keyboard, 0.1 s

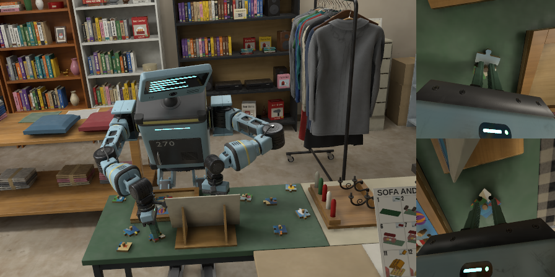R -269 939 1333, 17 99 1, 2 0 -100, 26. L -20 940 1506, 0 100 -1, -94 0 33, 11. Base. Camera 962, -2 38 93, 100 6 0

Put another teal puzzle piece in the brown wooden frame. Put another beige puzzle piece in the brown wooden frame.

L> r3 x11
